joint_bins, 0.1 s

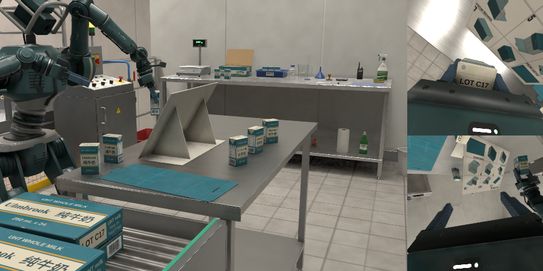R joints 75 61 -57 139 -113 49 -147, 410 -68 307, 57 72 -41, -79 62 -1, 110. L joints 152 -22 147 129 62 29 -33, 389 355 190, 27 21 -94, 61 -79 0, 63. Torso joints 456. Base. Camera 1611 -1134 471, -53 82 -23, 84 55 0

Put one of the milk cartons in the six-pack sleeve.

128 128 128 128 128 128 128 255 128 128 128 128 128 128 128 137 128 136 115 130
